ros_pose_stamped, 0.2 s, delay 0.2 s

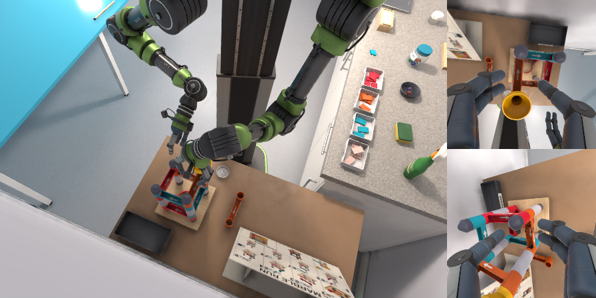R 247 -270 1096, 38 -24 -89, -83 34 -44, 49, tips 0 -34 145, 12 32 146, -12 32 146. L 412 -184 1218, 19 -15 -97, -35 -93 7, 49, tips 0 33 146, 12 -32 147, -12 -32 147. Base. Camera 736 -95 2065, -45 1 -89, -3 100 3
right_pose: {position: {x: 0.2470, y: -0.2699, z: 1.0961}, orientation: {x: -0.537, y: 0.812, z: -0.209, w: 0.093}}
right_gripper: {position: 0.0488}
right_thumb: {thumb_x: 0.0000, thumb_y: -0.0338, thumb_z: 0.1454}
right_index: {index_x: 0.0115, index_y: 0.0321, index_z: 0.1463}
right_middle: {middle_x: -0.0115, middle_y: 0.0321, middle_z: 0.1463}
left_pose: {position: {x: 0.4122, y: -0.1837, z: 1.2180}, orientation: {x: 0.978, y: -0.172, z: 0.105, w: 0.056}}
left_gripper: {position: 0.0485}
left_thumb: {thumb_x: 0.0000, thumb_y: 0.0334, thumb_z: 0.1457}
left_index: {index_x: 0.0115, index_y: -0.0322, index_z: 0.1465}
left_middle: {middle_x: -0.0115, middle_y: -0.0322, middle_z: 0.1465}
base: {forward: 0.0000, left: 0.0000, turn_left: 0.000}

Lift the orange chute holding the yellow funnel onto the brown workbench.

right_pose: {position: {x: 0.2470, y: -0.2696, z: 1.0962}, orientation: {x: -0.537, y: 0.812, z: -0.210, w: 0.093}}
right_gripper: {position: 0.0490}
right_thumb: {thumb_x: 0.0000, thumb_y: -0.0334, thumb_z: 0.1453}
right_index: {index_x: 0.0115, index_y: 0.0329, index_z: 0.1467}
right_middle: {middle_x: -0.0115, middle_y: 0.0329, middle_z: 0.1467}
left_pose: {position: {x: 0.4125, y: -0.1847, z: 1.1690}, orientation: {x: 0.983, y: -0.174, z: 0.043, w: 0.042}}
left_gripper: {position: 0.0487}
left_thumb: {thumb_x: 0.0000, thumb_y: 0.0336, thumb_z: 0.1457}
left_index: {index_x: 0.0115, index_y: -0.0324, index_z: 0.1467}
left_middle: {middle_x: -0.0115, middle_y: -0.0324, middle_z: 0.1467}
base: {forward: 0.0000, left: -0.0001, turn_left: 0.000}
